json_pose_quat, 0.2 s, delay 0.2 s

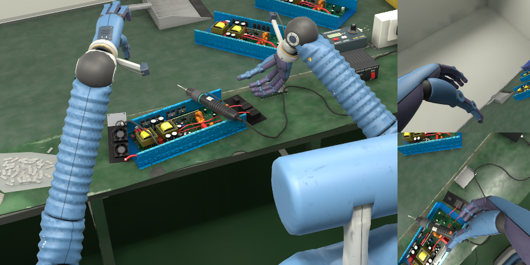R 934 -190 154, 27 80 -53, 27 -59 -76, 65, tips 15 2 143, 23 82 142, 6 82 142, -11 83 137. L 912 146 392, 71 -36 -61, -58 21 -79, 78, tips 15 4 142, 23 -88 142, 6 -89 142, -11 -89 138. Camera -496 399 1206, 75 -23 -62, -33 -94 -5
{"right": {"position": [0.934, -0.190, 0.154], "rotation": [0.447, -0.873, -0.058, -0.184], "gripper": 0.065, "thumb": [0.015, 0.002, 0.143], "index": [0.023, 0.082, 0.142], "middle": [0.006, 0.082, 0.142], "ring": [-0.011, 0.083, 0.137]}, "left": {"position": [0.912, 0.146, 0.392], "rotation": [0.216, -0.498, 0.747, -0.385], "gripper": 0.078, "thumb": [0.015, 0.004, 0.142], "index": [0.023, -0.088, 0.142], "middle": [0.006, -0.089, 0.142], "ring": [-0.011, -0.089, 0.138]}}

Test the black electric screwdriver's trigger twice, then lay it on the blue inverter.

{"right": {"position": [0.893, -0.226, 0.197], "rotation": [0.456, -0.870, -0.095, -0.161], "gripper": 0.075, "thumb": [0.015, -0.005, 0.142], "index": [0.023, 0.087, 0.142], "middle": [0.006, 0.087, 0.142], "ring": [-0.011, 0.088, 0.137]}, "left": {"position": [0.912, 0.145, 0.393], "thumb": [0.015, 0.006, 0.141], "index": [0.023, -0.089, 0.142], "ring": [-0.011, -0.090, 0.138]}}
